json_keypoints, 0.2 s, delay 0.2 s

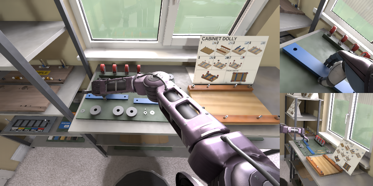R 605 64 22, 3 10 -99, 96 -29 0, 34, tips 13 14 105, 18 61 106, 3 61 105, -10 60 102, -24 59 92. Base. Head -15 49. Camera 127 -21 555, 63 -17 -75, -26 -97 0
{"arm": {"points": [600.8, 52.1, 141.6, 578.9, 72.1, 22.2, 630.9, 56.2, 22.4], "thumb": [12.5, 14.2, 104.7], "index": [17.8, 61.1, 105.6], "middle": [3.3, 61.4, 105.3], "ring": [-10.5, 60.2, 102.3], "little": [-23.6, 59.2, 91.8]}, "base": [0.0, 0.0, 0.000], "head": [-0.261, 0.854]}

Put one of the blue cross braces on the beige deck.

{"arm": {"points": [600.7, 52.2, 140.5, 582.8, 71.1, 21.2, 626.1, 57.8, 21.2], "thumb": [13.0, 24.5, 103.2], "index": [17.4, 55.6, 104.6], "middle": [3.3, 57.7, 105.4], "ring": [-10.8, 59.6, 102.3], "little": [-22.6, 57.1, 91.8]}, "base": [0.0, 0.1, 0.000], "head": [-0.259, 0.854]}
